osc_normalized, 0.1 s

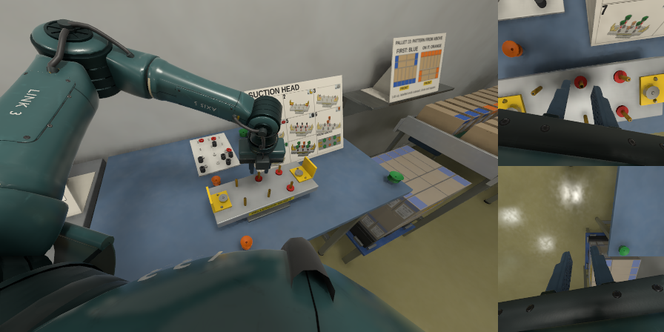R 391 -401 1162, 0 0 -100, 64 77 0, 29. L 444 80 973, 24 7 -97, 29 -96 0, 32. Base. Head 15 46. Camera 107 21 1340, 67 18 -72, 26 -97 0

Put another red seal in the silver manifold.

[0.000, 0.000, 0.000, 0.000, 0.000, 0.000, 0.48, 0.047, 0.089, 0.054, -0.005, -0.007, -0.058, 0.41, 0.000, 0.000, 0.000, 0.000, 0.000]
